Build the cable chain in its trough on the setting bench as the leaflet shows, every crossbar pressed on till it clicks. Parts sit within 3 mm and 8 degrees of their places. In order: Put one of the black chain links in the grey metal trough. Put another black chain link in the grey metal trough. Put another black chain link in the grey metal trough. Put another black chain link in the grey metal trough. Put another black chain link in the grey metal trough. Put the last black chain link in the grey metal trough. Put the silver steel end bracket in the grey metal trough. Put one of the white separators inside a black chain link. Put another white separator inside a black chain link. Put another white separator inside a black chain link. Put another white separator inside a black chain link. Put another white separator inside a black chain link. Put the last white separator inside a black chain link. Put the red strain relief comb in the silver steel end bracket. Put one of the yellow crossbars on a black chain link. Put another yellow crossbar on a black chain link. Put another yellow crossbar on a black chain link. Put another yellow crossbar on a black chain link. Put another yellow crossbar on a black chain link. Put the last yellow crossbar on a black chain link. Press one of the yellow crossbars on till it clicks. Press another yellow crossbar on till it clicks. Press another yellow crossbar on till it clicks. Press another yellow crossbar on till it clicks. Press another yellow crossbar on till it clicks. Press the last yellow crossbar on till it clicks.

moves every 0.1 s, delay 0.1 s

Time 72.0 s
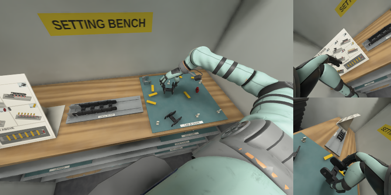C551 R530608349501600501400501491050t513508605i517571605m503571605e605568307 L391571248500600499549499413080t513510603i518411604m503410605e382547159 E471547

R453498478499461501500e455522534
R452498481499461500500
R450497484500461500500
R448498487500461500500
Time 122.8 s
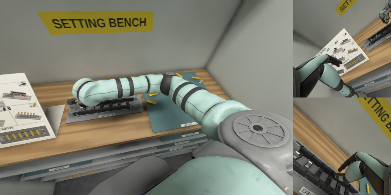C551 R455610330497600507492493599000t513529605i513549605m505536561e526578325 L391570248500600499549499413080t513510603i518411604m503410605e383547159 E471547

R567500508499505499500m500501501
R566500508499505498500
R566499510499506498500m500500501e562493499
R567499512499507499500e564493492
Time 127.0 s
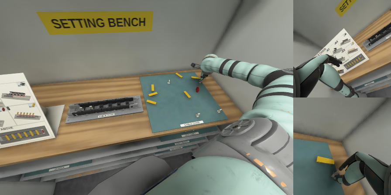C551 R601626388500600500573500568008t512525605i513554605m506537563e608557306 L391570248500600499549499413080t513510603i518411604m503410605e382547159 E471547

Rt500504500i500498500
Rt500506500i500496500
Rt500506500
Rt500506500i500496500
Rt500505500i500496500
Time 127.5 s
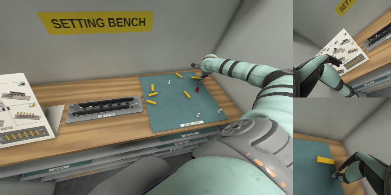C551 R601626388500600500573500568000t513531605i513550605m506537563e608557306 L391570248500600499549499413080t513510603i518411604m503410605e382547159 E471547

Rt500505500i500496500
Rt500505500i501495500
Rt500503499i500498499
Rt501507497i501494497m500500498
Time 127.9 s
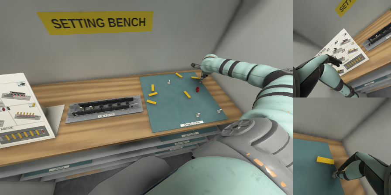C551 R601626388500600500573500568000t513534605i513547606m506537563e608557306 L391570248500600499549499413080t513510603i518411604m503410605e382547159 E471547

Rt501509496i501492496m500500497
R500496499
R500486498i501492498m500500497
R500473498
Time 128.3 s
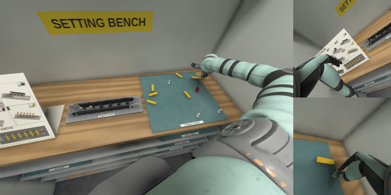C552 R601624388500600500573500568000t513535604i514547605m506537559e608555305 L391570248500600499549499413080t513510603i518411604m503410605e382547158 E471547

R496458498m500500497
R487451498500499500500
R465466496500498500500
R444486494500498500500m500500497
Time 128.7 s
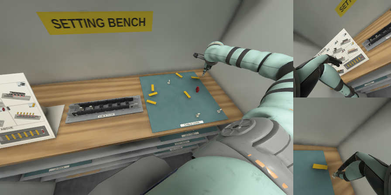C551 R593608387500600500572500569000t513535604i513547606m506537557e609547305 L391570248500600499549499413080t513510603i518411604m503410605e382547159 E471547

R435496494500497500500
R433499494500497500500
R433499493500496500500m500501498
R433498492500495500500
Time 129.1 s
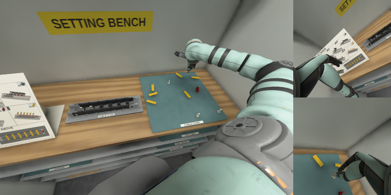C552 R564607385501600501569499573000t513535604i513547606m506537554e600556314 L391570248500600499549499413080t513510603i518411604m503410605e382547158 E471547

R434498490500494500500
R434499489500494500500
R435499486501493500500
R435499483501492500500
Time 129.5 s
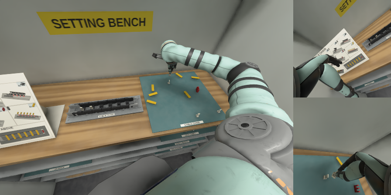C551 R534607380502600501561498579000t513535604i513547606m506538553e585564324 L391570248500600499549499413080t513510603i518411604m503410605e382547159 E471547

R437499480500491500500
R438498477501489500500
R439498473501488500500
R441499470501488500500
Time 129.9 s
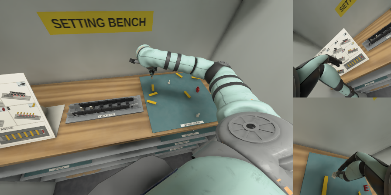C552 R506607370502600503548496588000t513535604i513547606m506538553e567567330 L391570247500600499549499413080t513510603i518411604m503410605e382547158 E471547

R443499467501487500500
R444499465500486500500
R445499463500485501500e458507499
R446498461501485501500e457509496
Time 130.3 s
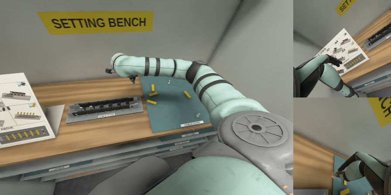C551 R483607358502600504531495595000t513535604i513547606m506538553e553568332 L391570247500600499549499413080t513510603i518411604m503410605e382547158 E471547

R447498461501485500500
R447499461501484500500
R447498461501484501500
R450501462501485501500
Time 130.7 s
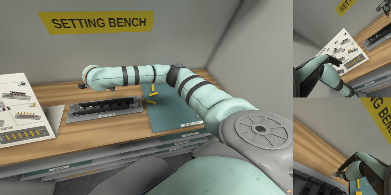C551 R456607338501600507505493600000t513535604i513547606m506538553e527571327 L391570247500600499549499413080t513510603i518411604m503410605e383547159 E471547

R462514471501487501500
R476527481501490501500
R490530491501494501500
R499524498
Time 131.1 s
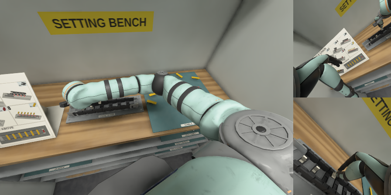C551 R443617329500600509490491599000t513535604i513547606m506538553e519577322 L391570248500600499549499413080t513510603i518411604m503410605e383547159 E471547

R502513500
R502503500
hold
R502499500500500501500
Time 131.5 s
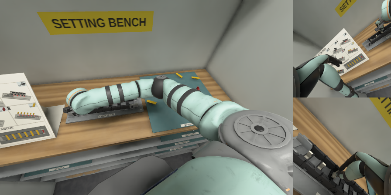C551 R443621329500600509489491599000t513535604i513547606m506538553e519579321 L391570248500600499549499413080t513510603i518411604m503410605e382547159 E471547

hold
hold
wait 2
R502498500
R503498500t502507498i502491497
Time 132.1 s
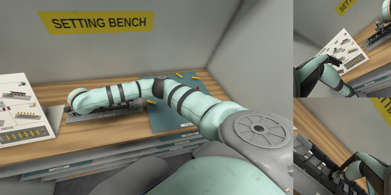C551 R443621329499600509489491599000t513535604i513547606m506538553e519579321 L391570248500600499549499413080t513510603i518411604m503410605e383547159 E471547

hold
hold
hold
R501499499500501500500
